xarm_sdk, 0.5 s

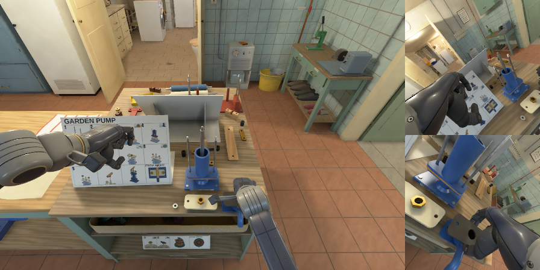R 471 -137 58, 3 -10 -99, 100 -3 3, 52, tips 15 13 124, 24 80 125, 7 81 125, -10 41 57, -21 40 52. L 458 207 330, 25 -18 -95, -92 26 -29, 20, tips 17 -23 106, 17 -72 108, 6 -43 74, -10 -40 66, -21 -39 60. Base. Head 0 43. Camera 115 1 717, 73 0 -68, 0 -100 0
right.set_servo_cartesian([471.0, -136.8, 58.2, 178.2, 5.7, 87.9])
right.set_gripper_position(461)
right.move_thumb(15.1, 13.4, 124.4)
right.move_index(23.5, 80.2, 125.3)
right.move_middle(6.8, 80.5, 125.0)
right.move_ring(-9.7, 40.7, 57.3)
right.move_little(-21.2, 39.9, 52.3)
left.set_servo_cartesian([458.3, 207.3, 329.8, -162.8, -5.7, -107.5])
left.set_gripper_position(175)
left.move_thumb(17.1, -22.7, 105.8)
left.move_index(16.8, -71.6, 107.7)
left.move_middle(6.2, -43.5, 74.3)
left.move_ring(-10.0, -40.1, 66.4)
left.move_little(-21.4, -39.1, 59.7)
base.move(0.0, 0.0, 0.0)
head.move(0.1, 42.9)

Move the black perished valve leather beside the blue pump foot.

right.set_servo_cartesian([470.3, -133.2, 81.5, 178.2, 5.7, 89.8])
right.set_gripper_position(330)
right.move_thumb(17.0, 44.4, 117.2)
right.move_index(22.7, 63.9, 122.3)
right.move_middle(6.2, 65.1, 121.2)
right.move_ring(-10.6, 42.2, 55.8)
right.move_little(-21.3, 41.0, 51.5)
left.set_servo_cartesian([458.1, 207.4, 329.9, -162.8, -5.7, -107.5])
left.set_gripper_position(178)
left.move_thumb(17.1, -21.8, 106.0)
left.move_index(16.8, -71.4, 107.8)
left.move_middle(6.2, -43.5, 74.4)
left.move_ring(-10.0, -40.1, 66.5)
left.move_little(-21.2, -39.1, 59.7)
base.move(-0.1, -0.2, 0.0)
